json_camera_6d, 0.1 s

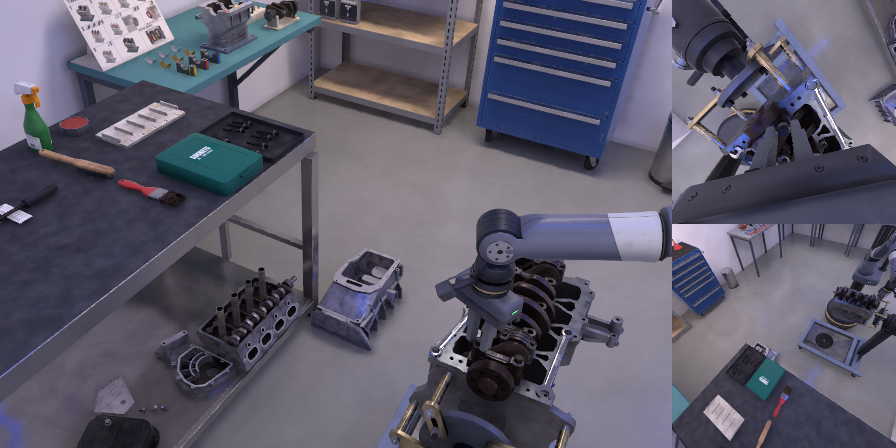R 250 199 1153, -1 80 60, -60 -48 64, 22. Base. Camera 1864, 2 -80 -60
{"arm": {"position": [0.250, 0.199, 1.153], "rotation": [-0.800, 0.350, -0.488, -0.600, -0.483, 0.637], "gripper": 0.022}, "base": [0.000, 0.000, 0.000]}

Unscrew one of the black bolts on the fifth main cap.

{"arm": {"position": [0.250, 0.199, 1.153], "rotation": [-0.798, 0.349, -0.491, -0.602, -0.484, 0.635], "gripper": 0.022}, "base": [0.000, 0.000, 0.000]}
